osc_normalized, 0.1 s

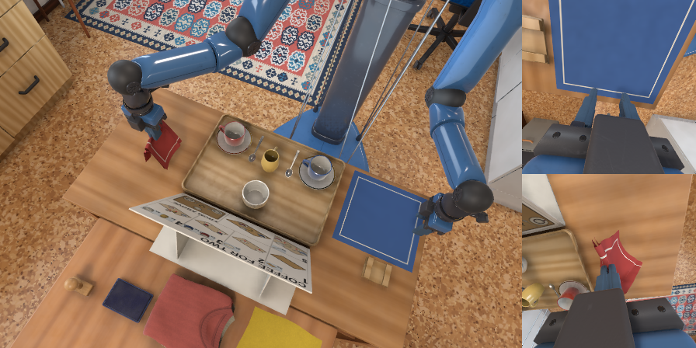R 551 -476 141, 0 6 -100, 0 -100 -6, 2. L 451 323 68, 0 0 -100, -100 0 0, 42. Base. Camera 891 -58 926, -41 -11 -91, -40 91 7

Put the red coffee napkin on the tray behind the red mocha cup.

[0.001, 0.028, -0.020, -0.033, -0.001, 0.001, 1.00, 0.000, 0.000, 0.000, 0.000, 0.000, 0.000, 0.10, 0.000, 0.000, 0.000]
